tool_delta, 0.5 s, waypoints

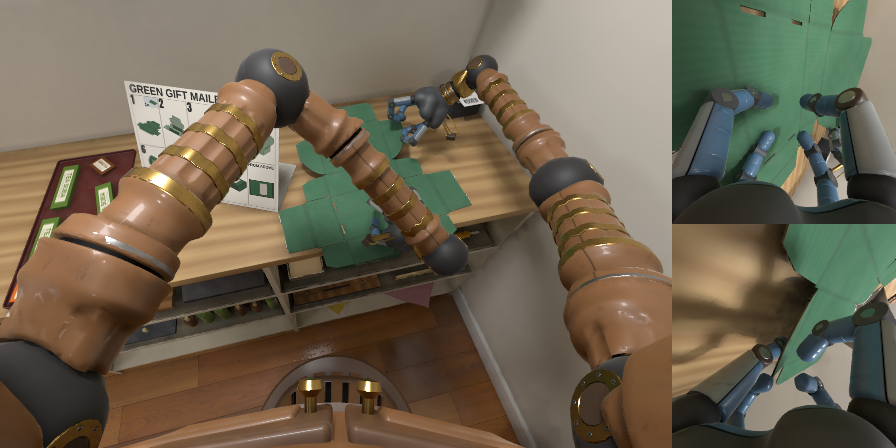R 187 642 764, -71 71 0, -71 -71 0, 16, tips 0 -2 180, 34 0 132, 0 34 132, -34 0 131. L 141 666 469, -23 59 78, -79 -57 20, 63, tips 0 44 179, 41 6 178, -3 -39 178, -44 0 179. Base. Head 1 57. Camera 705, 0 84 54, 100 0 0

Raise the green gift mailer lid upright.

R520539451480511487485t500504497i500500500m500500500r500500501 L506495506498499500524t500500500i515480503m515475504r500500500 B500500500
